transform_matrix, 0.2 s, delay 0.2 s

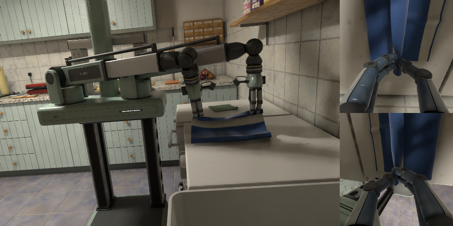R 246 451 951, -34 13 -93, 94 -2 -34, 0, tips 0 -5 147, 12 -1 145, -12 8 149. L 246 675 951, 1 -1 -100, -100 4 -1, 0, tips 0 10 147, 12 -6 148, -12 -6 147. Camera 1172 389 1194, -97 -6 -24, -4 100 -9
right matrix: 0.064 0.939 -0.339 0.246 0.991 -0.020 0.131 0.451 0.116 -0.344 -0.932 0.951; gripper: 0.000; thumb: 0.000 -0.005 0.147; index: 0.012 -0.001 0.145; middle: -0.012 0.008 0.149
left matrix: -0.039 -0.999 0.008 0.246 -0.999 0.038 -0.006 0.675 0.006 -0.008 -1.000 0.951; gripper: 0.000; thumb: 0.000 0.010 0.147; index: 0.012 -0.006 0.148; middle: -0.012 -0.006 0.147

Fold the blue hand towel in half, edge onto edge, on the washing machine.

right matrix: 0.096 0.834 -0.544 0.193 0.981 0.013 0.193 0.454 0.168 -0.552 -0.817 0.902; thumb: 0.000 0.011 0.138; index: 0.012 -0.008 0.142; middle: -0.012 -0.008 0.142
left matrix: -0.038 -0.999 0.002 0.188 -0.999 0.038 -0.006 0.677 0.006 -0.002 -1.000 0.902; gripper: 0.001; thumb: 0.000 -0.007 0.139; index: 0.012 0.008 0.142; middle: -0.012 0.006 0.142
